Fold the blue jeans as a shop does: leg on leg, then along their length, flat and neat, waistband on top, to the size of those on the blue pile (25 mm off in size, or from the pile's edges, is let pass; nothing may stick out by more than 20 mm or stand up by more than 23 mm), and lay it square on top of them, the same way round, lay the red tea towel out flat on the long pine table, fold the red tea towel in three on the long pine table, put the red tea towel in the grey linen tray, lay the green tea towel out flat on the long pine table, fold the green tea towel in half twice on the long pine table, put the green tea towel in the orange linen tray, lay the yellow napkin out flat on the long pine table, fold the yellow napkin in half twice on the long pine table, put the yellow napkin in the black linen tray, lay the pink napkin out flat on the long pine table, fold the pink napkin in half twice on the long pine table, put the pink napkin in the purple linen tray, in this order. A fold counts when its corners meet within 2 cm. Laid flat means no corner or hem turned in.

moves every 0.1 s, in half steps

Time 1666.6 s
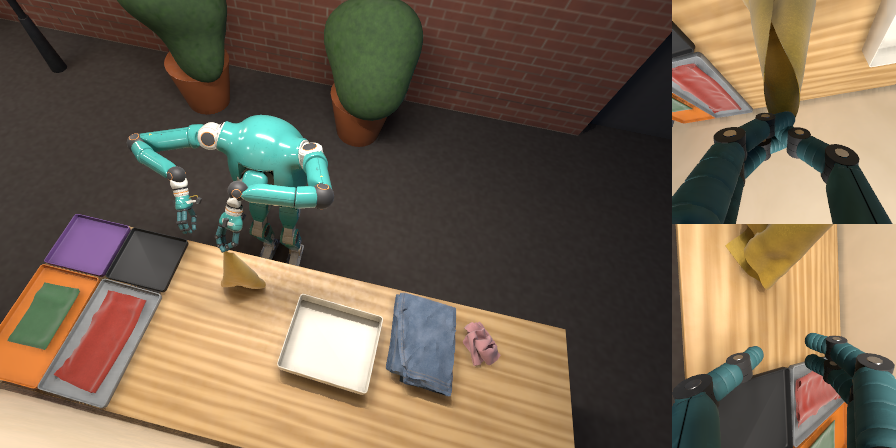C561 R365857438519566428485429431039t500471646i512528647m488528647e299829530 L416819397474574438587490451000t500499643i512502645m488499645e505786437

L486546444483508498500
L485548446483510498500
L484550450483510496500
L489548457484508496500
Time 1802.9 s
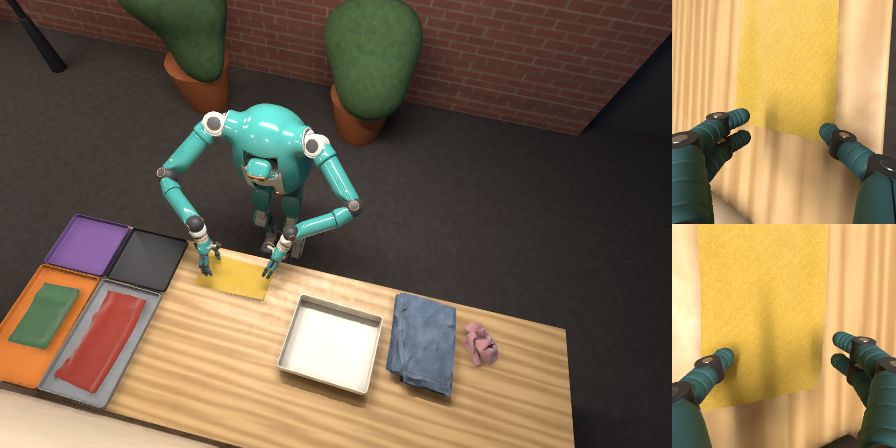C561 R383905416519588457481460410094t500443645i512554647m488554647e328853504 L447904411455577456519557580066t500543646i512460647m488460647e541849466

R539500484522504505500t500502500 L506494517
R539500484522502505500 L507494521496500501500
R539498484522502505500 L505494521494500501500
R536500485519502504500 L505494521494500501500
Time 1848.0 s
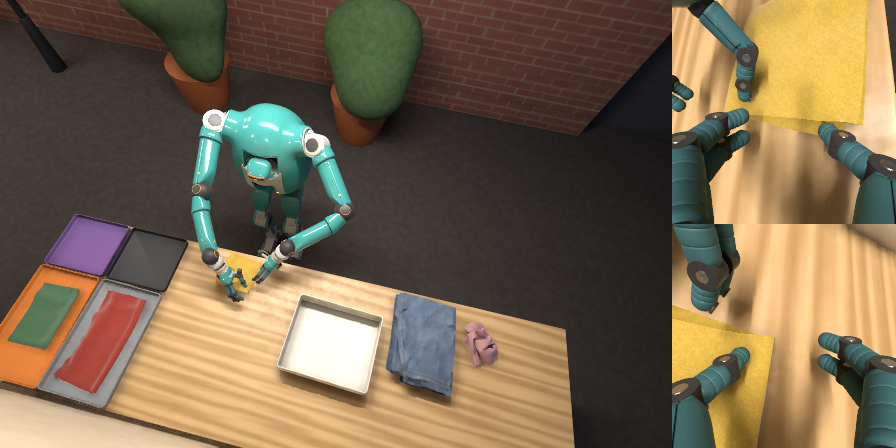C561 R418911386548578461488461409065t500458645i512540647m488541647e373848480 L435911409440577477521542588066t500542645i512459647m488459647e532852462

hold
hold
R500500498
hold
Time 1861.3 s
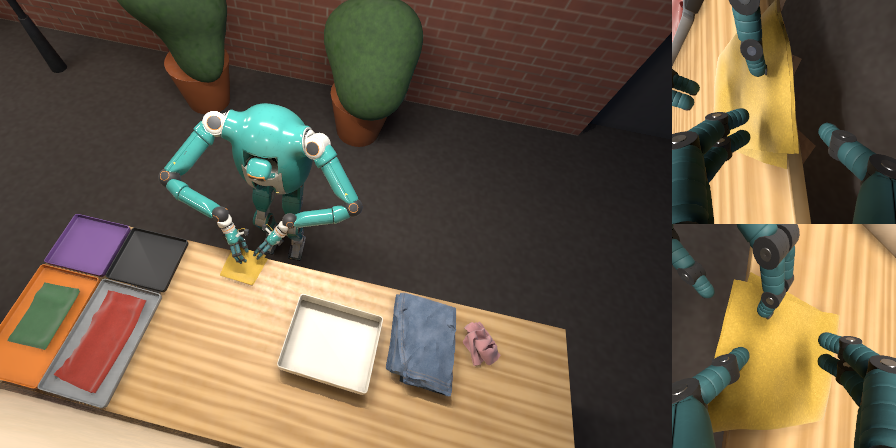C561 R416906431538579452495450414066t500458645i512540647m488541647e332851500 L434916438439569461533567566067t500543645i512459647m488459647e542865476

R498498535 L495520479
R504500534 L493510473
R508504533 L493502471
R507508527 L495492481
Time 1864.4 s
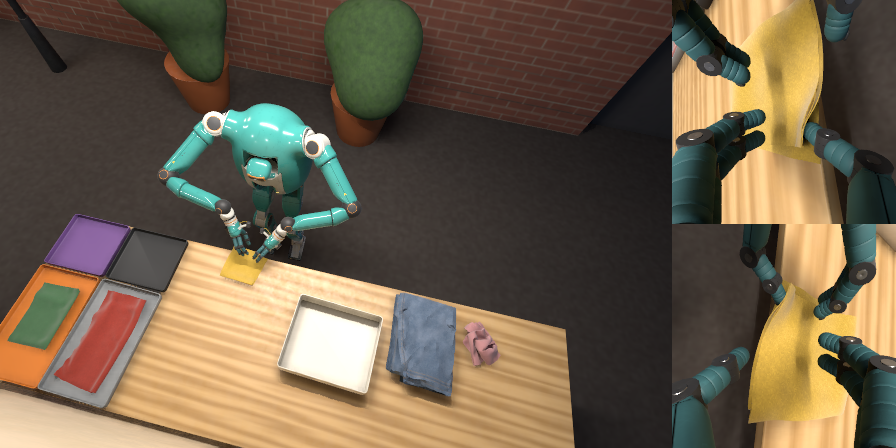C561 R417907440538579452495450413066t500458645i512540647m488541647e329854504 L433911430439569461533567566036t500527646i512475646m488474647e540860471

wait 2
L500500502t500495500i500505500m500505500
hold
L501502504t500495500i500505500m500505500
L501504504t500495500i500505500m500505500
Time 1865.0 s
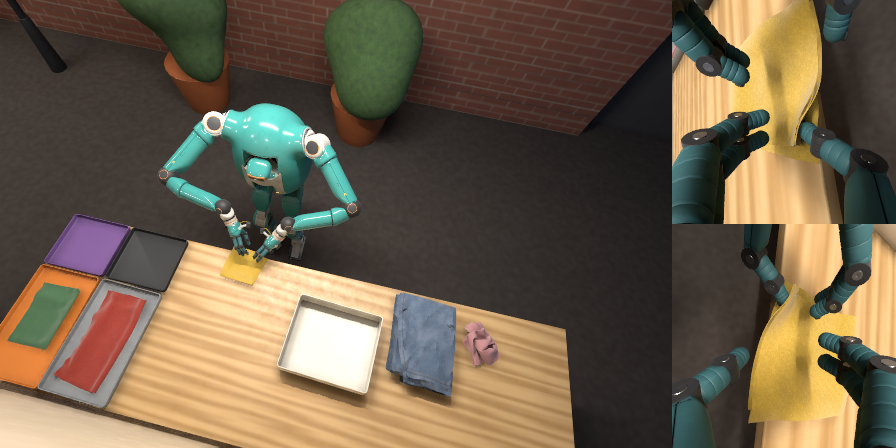C561 R417907440538579452495450413066t500458645i512540647m488541647e329854504 L433911431439569461533567566027t500522646i512479646m488479647e541861472

L501504504t500495500i500505500m500505500
L501504504t500495500i500505500m500505500
L501502504t500495500i500505500m500505500
L503502503t500495500i500505500m500505500
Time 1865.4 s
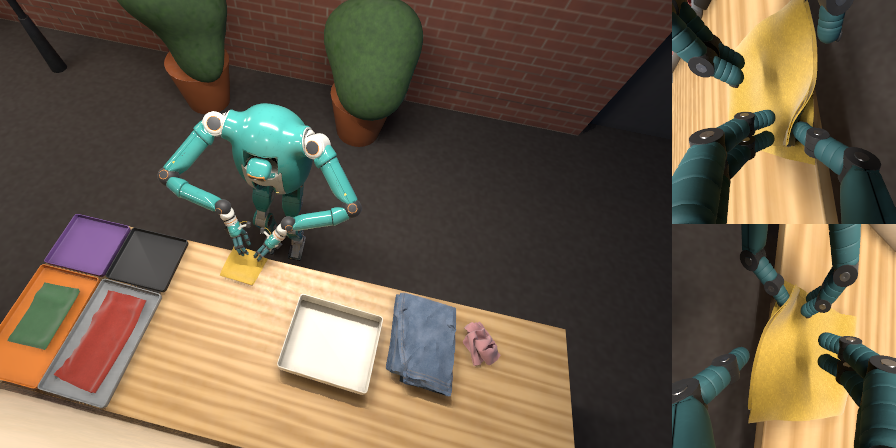C561 R417907440538579452495450413066t500458645i512540647m488541647e329854504 L433911432439569461533567566015t500517646i512484647m488484647e541861472

L502504501t500495500i500505500m500505500
L502504501t500495500i500505500m500505500
L501504504t500495500i500505500m500505500
L501502504t500495500i500505500m500505500
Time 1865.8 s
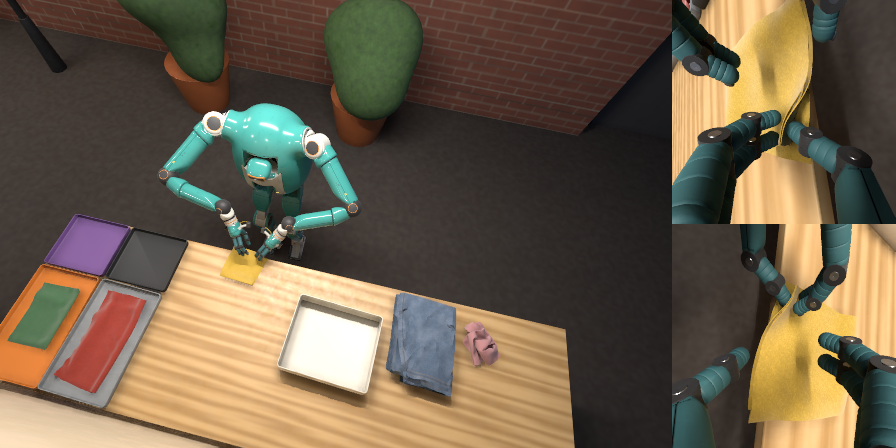C561 R417907440538579452495450413066t500458645i512540647m488541647e329854504 L434912432439569461533567566004t500511646i512490647m488490647e541862473

L501502504t500495500i500505500m500505500
L502504501t500495500i500505500m500505500
L502504501t500494500i500506500m500506500
L502504501t500495499i500507499m500507499
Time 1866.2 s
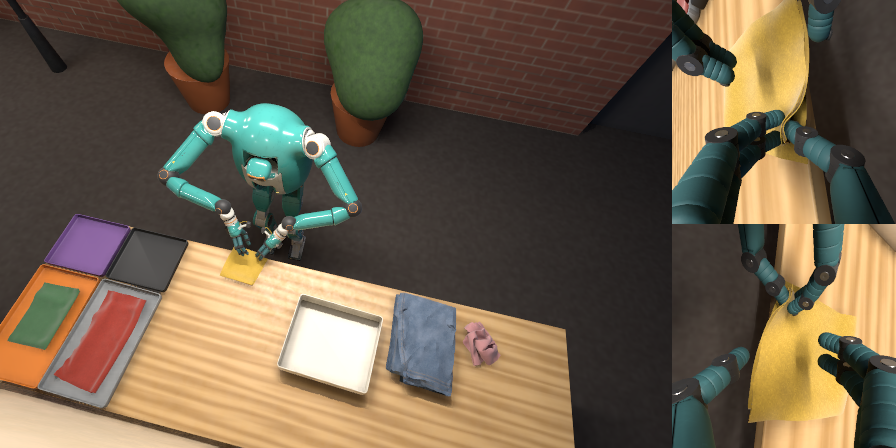C561 R417907440538579452495450413066t500458645i512540647m488541647e329854504 L434913433439569461533567566000t500508647i512493648m488492648e541862473

L501502504t500492496i500506497m500507497
L501502504t500481490i500515492m500516492
L501502504t500472484i500522488m500523488
Lt500470482i500524488m500525487
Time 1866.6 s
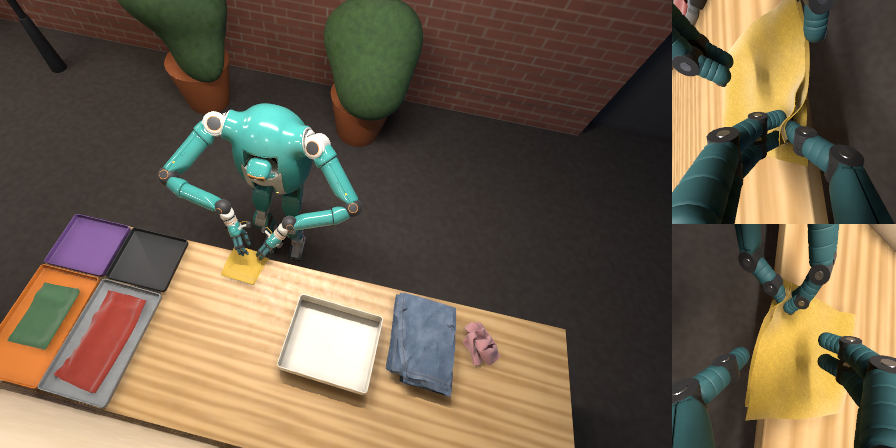C561 R417907440538579452495450413066t500458645i512540647m488541647e329854504 L434913433439569461533567566000t500507646i512494647m488493648e542862474

Lt500471482
hold
Lm500524487
Li500523487
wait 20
L501496498
L501488496
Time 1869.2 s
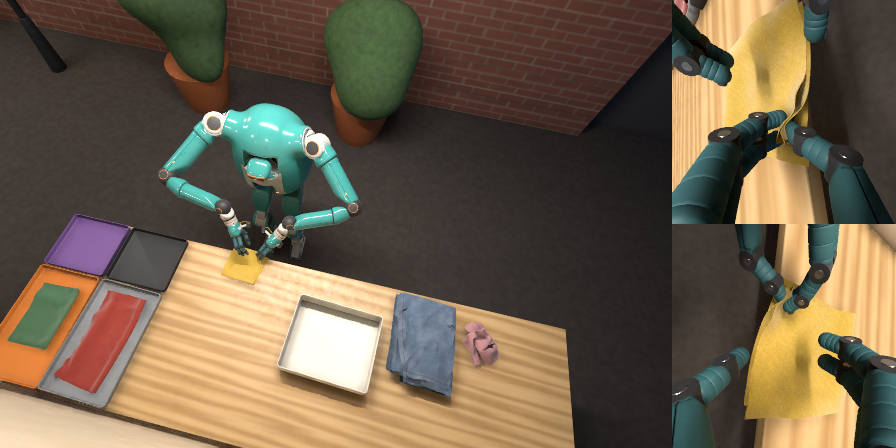C561 R417907440538579452495450413066t500458645i512540647m488541647e329854504 L434913433439569461533567566000t500506646i512495647m488494648e542862474

L499480494
L499474494
L499472494
L499474494
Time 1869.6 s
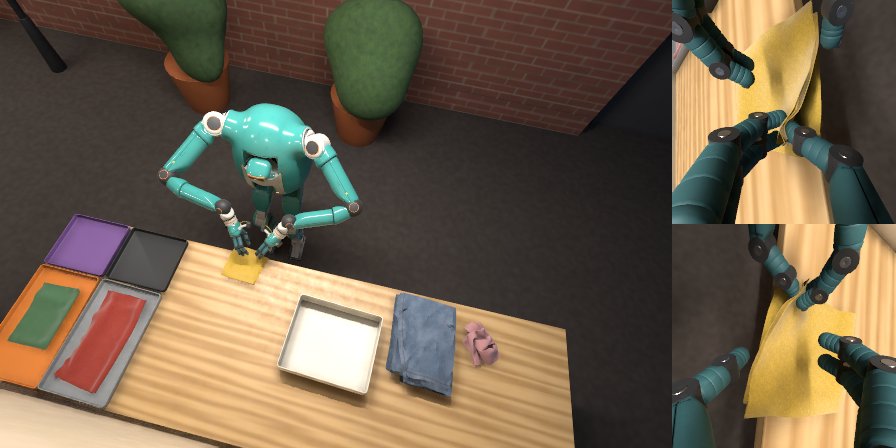C561 R417907440538579452495450413066t500458645i512540647m488541647e329854504 L434907432439569461533567566000t500506646i512495647m488494648e542859472

L498476492
L496476493
L497480495
L498486499
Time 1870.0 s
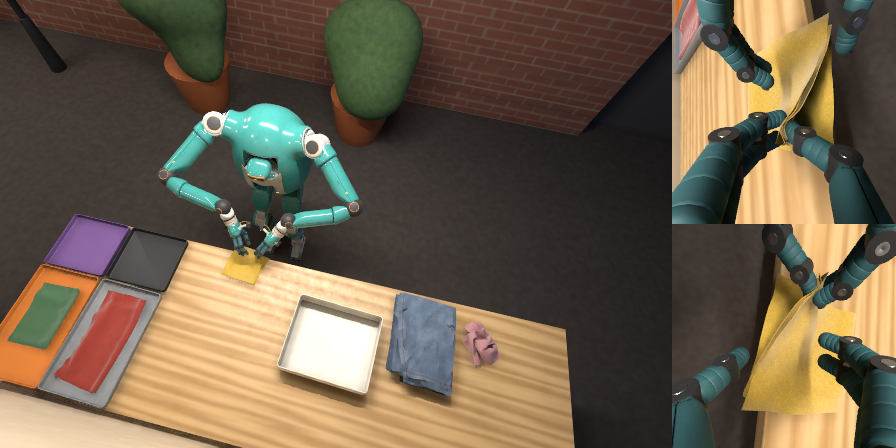C561 R417907440538579452495450413066t500458645i512540647m488541647e329854504 L433903431439569461533567566000t500506646i512495647m488494648e542856470

hold
hold
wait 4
R500498500500500498500t500492500i500509500m500508500
R500494498499500496500t500484500i500517500m500517500
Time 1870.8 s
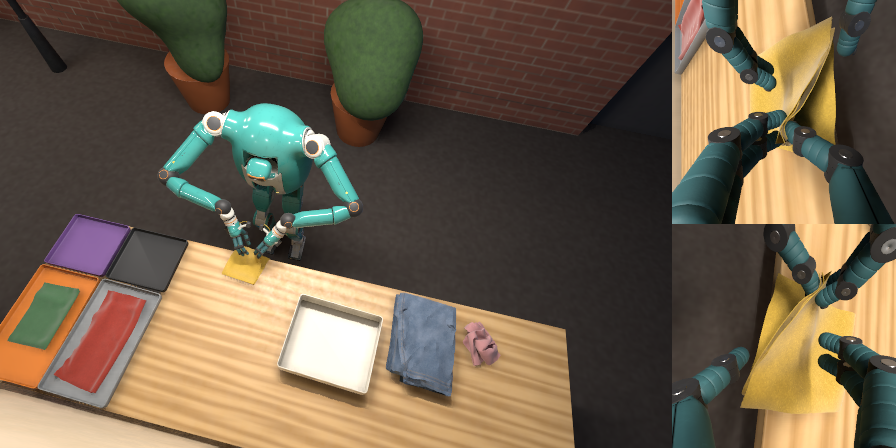C561 R417907440538579452494450414069t500456645i512542647m488542647e329854504 L433902431439569461533567566000t500506646i512495647m488494648e542856470

R501492498501500494500t500479500i500522500m500522500
R505494497501500494500
R504496493498502492500t500491500
R506496490498502492500
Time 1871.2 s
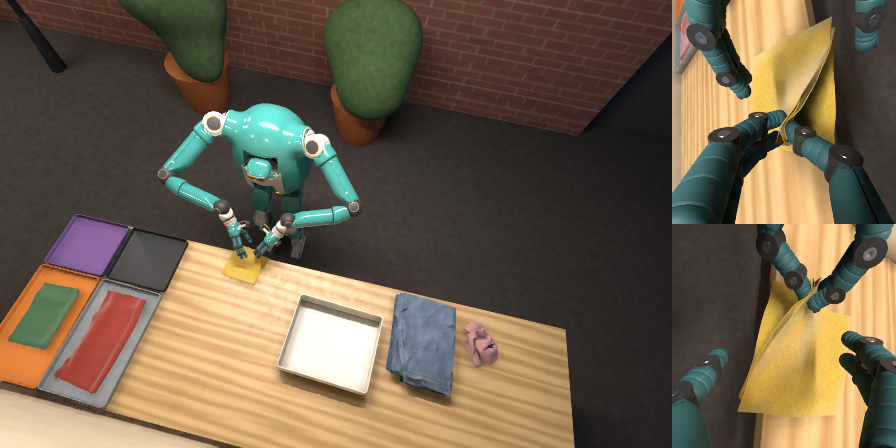C561 R418905439542577451491450414110t500436646i512563647m488563647e329854505 L433902431439569461533567566000t500506646i512495647m488494648e542856470

R507498486500502492500
R511498485500500492500
R512500483499500494500
R512500483499500496500
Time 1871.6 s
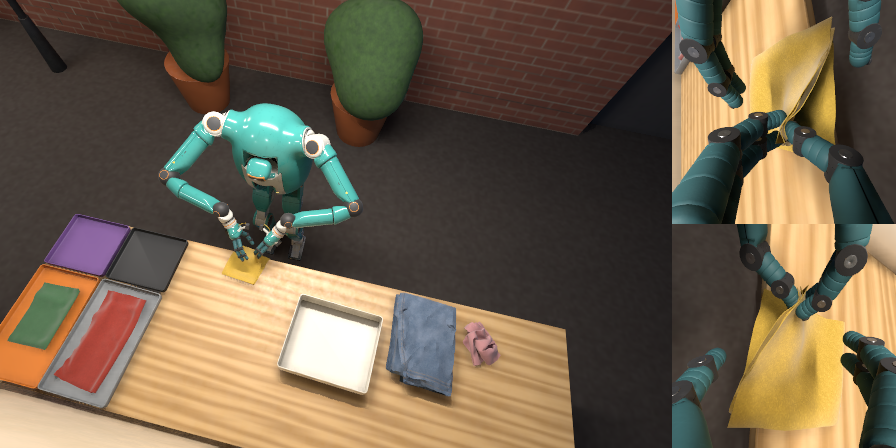C561 R420905436546574451488450414112t500435646i512564647m488564647e330855504 L433902431439569461533567566000t500506646i512495647m488494648e542856470

R512500483499500496500
R511502485
R507504488
R506504490
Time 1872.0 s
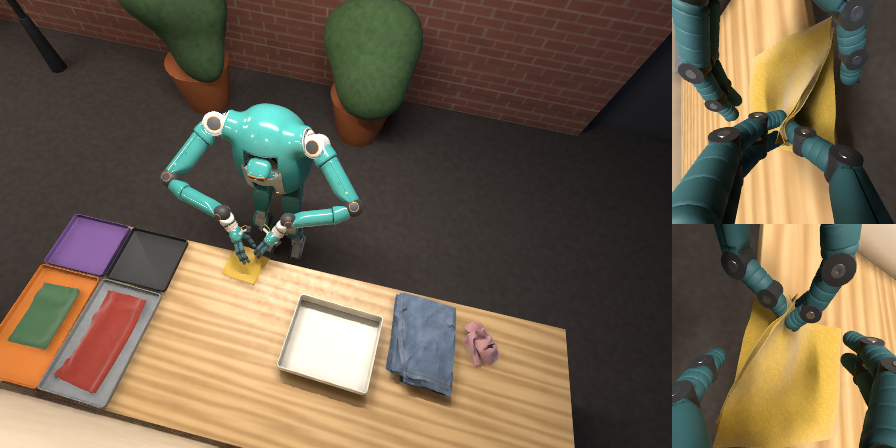C561 R422905433547573451487450414112t500435646i512564647m488564647e332856502 L433902431439569461533567566000t500506646i512495647m488494648e542856470

R505502495
hold
hold
hold
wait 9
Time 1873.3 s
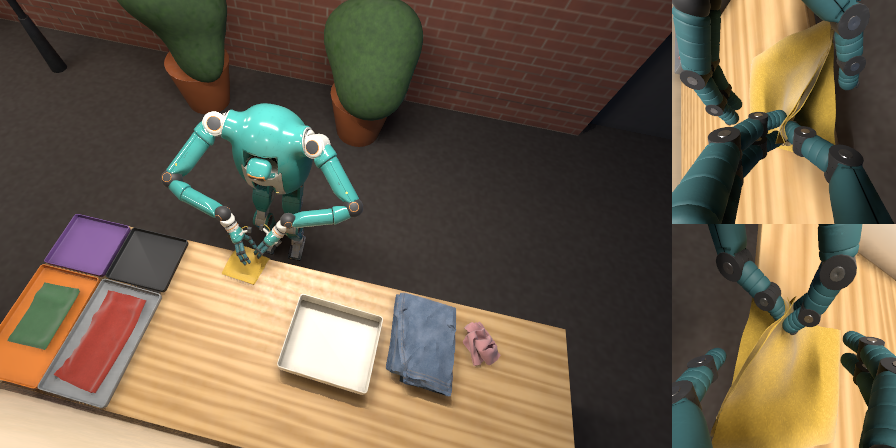C561 R423905432547573451487450414112t500435646i512564647m488564647e333856502 L433902431439569461533567566000t500506646i512495647m488494648e542856470

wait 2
R501502498t500506500i500496500m500495500
R503504495t500513500i500489500m500488500
R505504495499502502500i500489500
R504504493497502503500t500508500i500489500m500488500
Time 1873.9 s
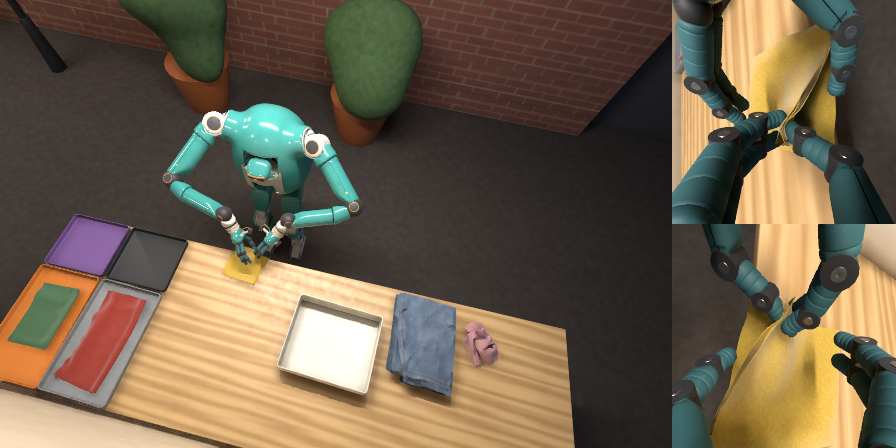C561 R424906431546573450487449415090t500446646i512554647m488553647e334856501 L433902431439569461533567566000t500506646i512495647m488494648e542856470

R506506492496500501500t500504500i500489500m500488500
R506508490496500501500t500504500i500489500m500489500
R505510488t500505500i500496500m500495500
R503510487496502501500t500508500i500496500m500497500
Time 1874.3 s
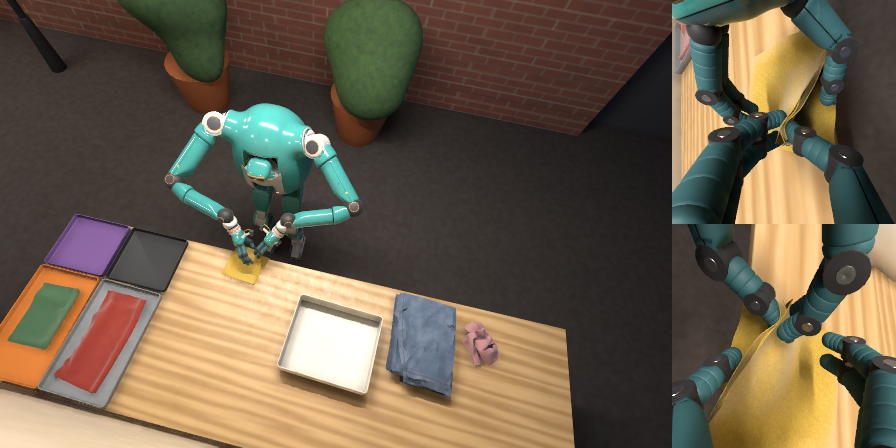C561 R425908429545572448487447416075t500451646i512544647m488543647e336858500 L433902431439569461533567566000t500506646i512495647m488494648e542856470

R501508485t500498500i500499500m500499500
R499506488498500500500t500504500i500493499m500493499
R499504486t500501500i500498500m500499500
R498504484t500505500
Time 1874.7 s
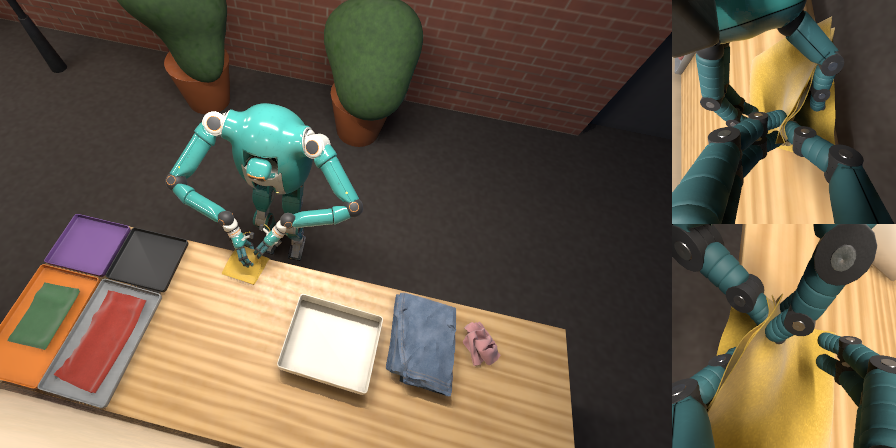C561 R424909426545572447487446417068t500454646i512540647m488539646e337858500 L433902431439569461533567566000t500506646i512495647m488494648e542856470

R497504486t500504499
R496504491t500507499i500493499m500493499
R499502496t500515498i500486498m500486498
Rt500500501i500501500m500501500
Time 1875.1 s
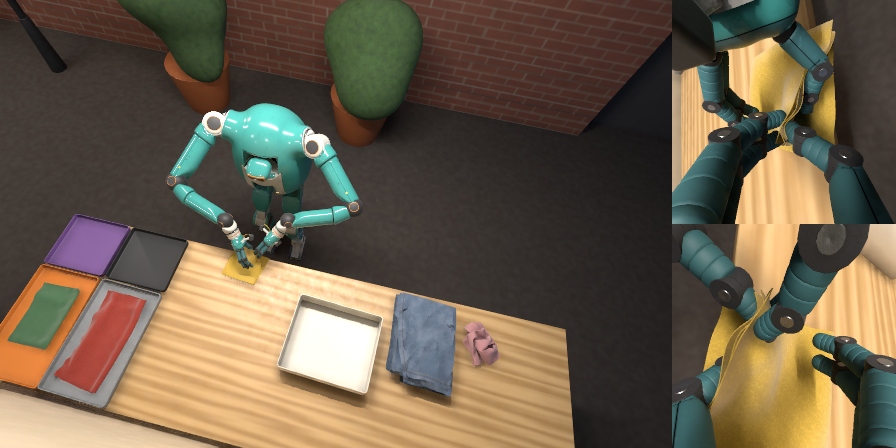C561 R424910424545572447487446417050t500465645i512532646m488532645e338858499 L433902431439569461533567566000t500506646i512495647m488494648e542856470

Rt500496501
hold
Ri500504500
hold
Rm500501500
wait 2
R500502498
